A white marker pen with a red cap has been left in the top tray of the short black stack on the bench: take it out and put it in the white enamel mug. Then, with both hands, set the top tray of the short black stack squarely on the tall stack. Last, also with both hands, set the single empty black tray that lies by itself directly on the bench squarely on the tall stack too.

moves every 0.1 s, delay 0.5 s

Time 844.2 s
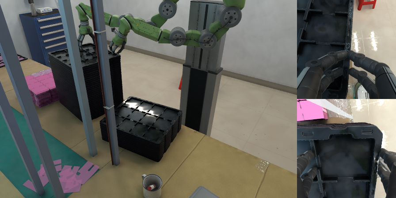C531 R387624644500600500573500568115t518434648i518565648m482565647r482435648e463578632 L442622606458582539569500573000t518508646i518494646m482487647r482512647e543587570

Rt500494500i500503501m500504501r500496501 Lt500503500m500497500r500503500
Rt500494499i500504500m500504500r500496500
Rt500494499m500503499r500496499
Rt500498499i500502499
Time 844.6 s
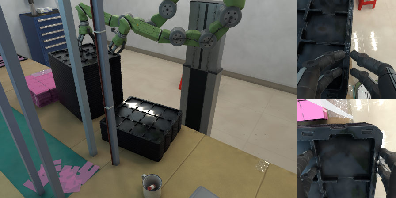C531 R387624644500600500573500568120t518432647i518568647m482568647r482432647e462577632 L442622606458582539569500573014t518516647i518486646m482483647r482517646e543587570

R502498500t500501500i500502499m500501499r500497498 L502497500
R502491500m500501500 L502491500
R503483500r500499499 L502484501t500502500i500498500m500498500r500503500
R505473501r500501500 L505474501t500508500i500492500m500492500r500508500
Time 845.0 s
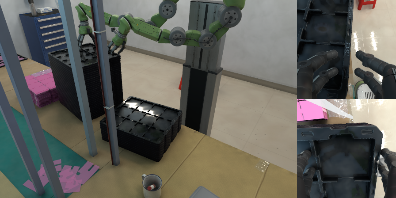C531 R387624644500600500573500568126t518426647i518571648m482572648r482428648e462577632 L442621606458582539569500573032t518524647i518476647m482476647r482524646e543587570

R509466502e501483501 L509467502t500513500i500487500m500487500r500513500e498492501
R519464505 L519464504t500516500i500483500m500483500r500517500
R529467507 L529467507t500517500i500483500m500482500r500517500
R534472507e521490502 L533472508
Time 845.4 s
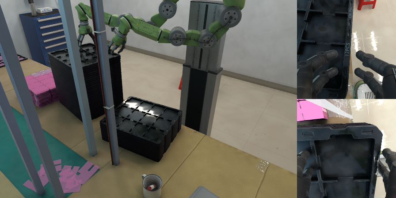C531 R387623644500600500573500568126t518426647i518573647m482573647r482425646e462576632 L442620606459582539569500573032t518524647i518476647m482476647r482524646e543586570

R533479507 L532480507r500507500
R525486506 L525486506
R517491504500500499500e505495501 L517492504e510495502
R509496502e503499501 L508496502e504495501
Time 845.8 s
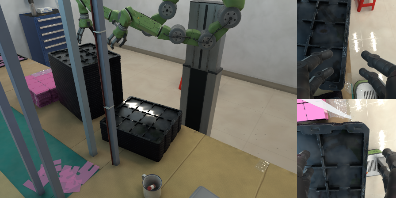C531 R390611645500600500573500568126t518426647i518574647m482574647r482426646e464570633 L445608607458582539568500573056t518537647i518464647m482465647r482536647e544584571

R503499501 L503499501e501497501
hold
hold
hold
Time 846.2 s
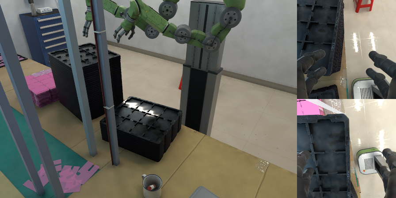C531 R402601647499600500573501568126t518426647i518574647m482574647r482426646e474566633 L457598609458582539568501573079t518548647i518453647m482452647r482547647e551584572

hold
R504498500
R505499500 L503499499
R504499500
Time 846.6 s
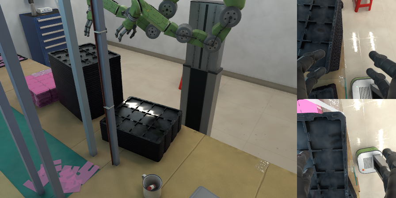C531 R404601648500600500573500568126t518426647i518574647m482574647r482426646e475566633 L459598610458582539568500573079t518548647i518453647m482452647r482548647e552583572

L502499500
hold
hold
hold
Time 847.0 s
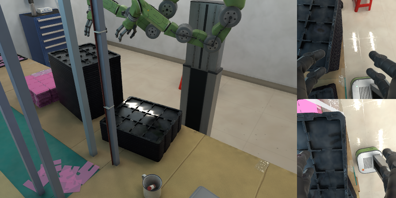C531 R404601648500600500573500568126t518426647i518574647m482574647r482426646e475566633 L459598610458582539569500573079t518548647i518453647m482452647r482548647e552583572

hold
hold
hold
hold
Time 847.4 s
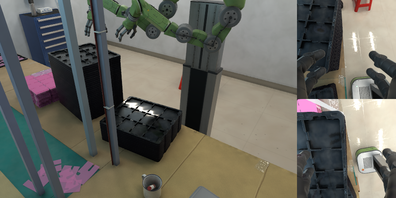C531 R405601648500600500573500568126t518426647i518574647m482574647r482426646e476566633 L459598610458582539569500573079t518548647i518453647m482452647r482548647e552583572

hold
hold
hold
hold
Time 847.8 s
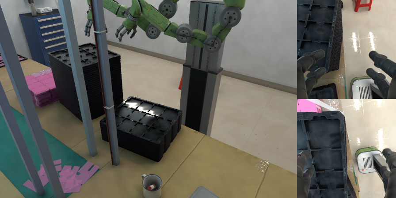C531 R405601648500600500573500568126t518426647i518574647m482574647r482426646e476566633 L459597610458582539569500573079t518548647i518453647m482452647r482548647e552583572

done
